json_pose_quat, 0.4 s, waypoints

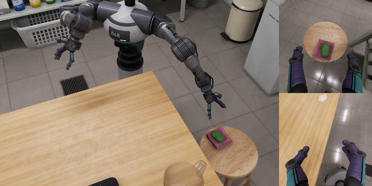R 473 -72 970, 60 -29 -74, -44 -90 0, 65, tips 0 -38 96, 8 38 97, -8 38 97. L 201 545 634, 30 60 -75, 89 -45 -1, 83, tips 0 50 96, 8 -50 97, -8 -50 97. Camera 1157 544 1784, -61 -25 -75, -39 92 0
{"right": {"position": [0.473, -0.072, 0.970], "rotation": [0.078, 0.910, -0.209, 0.348], "gripper": 0.065, "thumb": [0.000, -0.038, 0.096], "index": [0.008, 0.038, 0.097], "middle": [-0.008, 0.038, 0.097]}, "left": {"position": [0.201, 0.545, 0.634], "rotation": [0.189, -0.797, -0.488, -0.302], "gripper": 0.083, "thumb": [0.000, 0.050, 0.096], "index": [0.008, -0.050, 0.097], "middle": [-0.008, -0.050, 0.097]}}

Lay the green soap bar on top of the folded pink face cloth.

{"done": true}
